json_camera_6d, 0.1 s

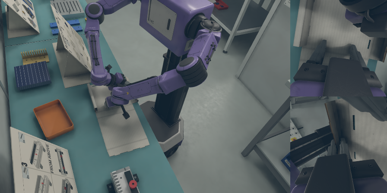R -83 -53 1289, 69 22 69, -63 65 42, 13. L -164 39 1212, -29 20 94, 91 -24 33, 66. Base. Camera 1820, 10 -65 -75
{"right": {"position": [-0.083, -0.053, 1.289], "rotation": [0.358, 0.726, -0.587, -0.631, 0.651, 0.421], "gripper": 0.013}, "left": {"position": [-0.164, 0.039, 1.212], "rotation": [-0.295, -0.948, 0.117, 0.912, -0.243, 0.331], "gripper": 0.066}, "base": [0.000, 0.000, 0.000]}

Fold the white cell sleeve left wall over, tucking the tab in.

{"right": {"position": [-0.083, -0.056, 1.283], "rotation": [0.358, 0.725, -0.588, -0.731, 0.609, 0.307], "gripper": 0.020}, "left": {"position": [-0.165, 0.045, 1.218], "rotation": [-0.298, -0.947, 0.119, 0.911, -0.245, 0.332], "gripper": 0.066}, "base": [0.000, 0.000, 0.000]}
